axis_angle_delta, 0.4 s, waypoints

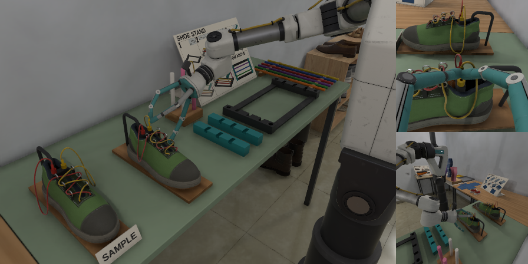R 580 -70 945, 19 90 -39, 86 -34 -38, 82, tips 0 -5 200, 2 2 197, -116 67 179. Camera -10 487 1419, 51 -67 -54, -80 -61 1

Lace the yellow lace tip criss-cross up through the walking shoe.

position: 0.1 -0.1 -0.2; thumb: 0.0 0.7 -0.2; index: -0.5 -0.8 -0.3; middle: -0.1 0.0 0.1
